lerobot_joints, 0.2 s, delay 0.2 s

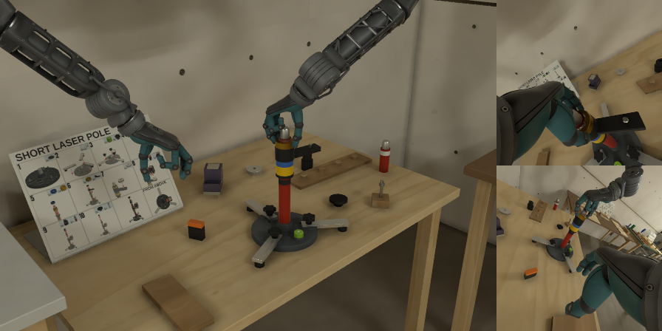R joints -46 78 -36 126 -29 -11 47, 104 -249 264, 0 -1 -100, 48 88 0, 66, tips 15 6 124, 24 87 125, 7 87 125, -10 41 66. L joints 67 27 -125 110 94 -52 -91, 167 72 280, 0 0 -100, 97 22 0, 42, tips 14 -16 124, 24 -72 125, 7 -74 125, -10 -43 56. Torso joints 634. Base. Camera 1100 -794 805, -71 56 -42, 63 77 -2
{"right_j1.pos": -45.8, "right_j2.pos": 77.8, "right_j3.pos": -36.4, "right_j4.pos": 125.9, "right_j5.pos": -28.5, "right_j6.pos": -11.2, "right_j7.pos": 47.2, "right_grip.pos": 69, "right_thumb_x.pos": 15.2, "right_thumb_y.pos": 5.9, "right_thumb_z.pos": 124.3, "right_index_x.pos": 23.8, "right_index_y.pos": 87.2, "right_index_z.pos": 125.2, "right_middle_x.pos": 6.8, "right_middle_y.pos": 87.3, "right_middle_z.pos": 125.0, "right_ring_x.pos": -10.0, "right_ring_y.pos": 40.6, "right_ring_z.pos": 65.9, "left_j1.pos": 66.5, "left_j2.pos": 26.5, "left_j3.pos": -124.9, "left_j4.pos": 109.9, "left_j5.pos": 93.6, "left_j6.pos": -51.6, "left_j7.pos": -91.2, "left_grip.pos": 43, "left_thumb_x.pos": 13.8, "left_thumb_y.pos": -16.2, "left_thumb_z.pos": 124.3, "left_index_x.pos": 23.8, "left_index_y.pos": -71.9, "left_index_z.pos": 125.2, "left_middle_x.pos": 6.8, "left_middle_y.pos": -73.6, "left_middle_z.pos": 125.2, "left_ring_x.pos": -9.9, "left_ring_y.pos": -43.0, "left_ring_z.pos": 55.7, "t1.pos": 634.5, "forward.pos": 0.0, "left.pos": 0.0, "turn_left.pos": 0.0}

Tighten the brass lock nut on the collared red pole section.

{"right_j1.pos": -45.5, "right_j2.pos": 77.6, "right_j3.pos": -36.6, "right_j4.pos": 125.8, "right_j5.pos": -28.4, "right_j6.pos": -11.1, "right_j7.pos": 47.0, "right_grip.pos": 69, "right_thumb_x.pos": 15.2, "right_thumb_y.pos": 5.5, "right_thumb_z.pos": 124.3, "right_index_x.pos": 23.8, "right_index_y.pos": 87.8, "right_index_z.pos": 125.0, "right_middle_x.pos": 6.8, "right_middle_y.pos": 87.9, "right_middle_z.pos": 125.0, "right_ring_x.pos": -10.0, "right_ring_y.pos": 40.6, "right_ring_z.pos": 66.0, "left_j1.pos": 67.4, "left_j2.pos": 21.4, "left_j3.pos": -125.5, "left_j4.pos": 107.7, "left_j5.pos": 94.8, "left_j6.pos": -58.6, "left_j7.pos": -100.3, "left_grip.pos": 28, "left_thumb_x.pos": 14.0, "left_thumb_y.pos": -37.2, "left_thumb_z.pos": 120.4, "left_index_x.pos": 22.5, "left_index_y.pos": -61.9, "left_index_z.pos": 123.1, "left_middle_x.pos": 6.6, "left_middle_y.pos": -63.5, "left_middle_z.pos": 122.2, "left_ring_x.pos": -9.9, "left_ring_y.pos": -43.0, "left_ring_z.pos": 55.7, "t1.pos": 635.2, "forward.pos": 0.2, "left.pos": -0.1, "turn_left.pos": 0.0}
